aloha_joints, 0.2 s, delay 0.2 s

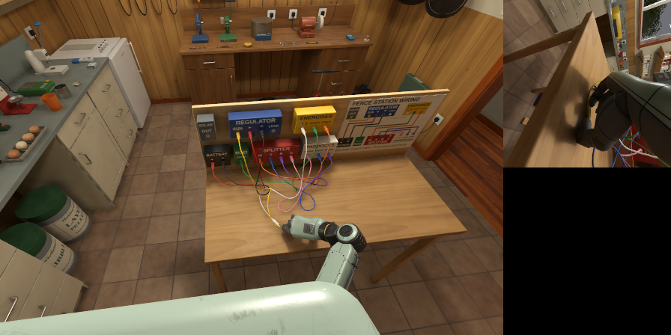R joints -49 10 88 51 -86 -127, 280 486 2, 12 58 -81, -97 26 4, 15, tips 21 33 128, 23 81 130, 8 53 87, -14 49 77. Torso joints 729. Base. Head 83 48. Camera 39 78 847, 8 66 -74, 99 -12 0
[-0.850, 0.167, 1.529, 0.883, -1.506, -2.211, 0.13, 0.021, 0.033, 0.128, 0.023, 0.081, 0.130, 0.008, 0.053, 0.087, -0.014, 0.049, 0.077, 0.729, 0.000, 0.000, 0.000, 1.452, 0.839]

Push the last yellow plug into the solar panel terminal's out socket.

[-0.850, 0.166, 1.522, 0.882, -1.499, -2.213, 0.05, 0.022, 0.039, 0.127, 0.024, 0.074, 0.128, 0.008, 0.052, 0.085, -0.014, 0.049, 0.075, 0.728, 0.000, 0.000, 0.000, 1.451, 0.839]
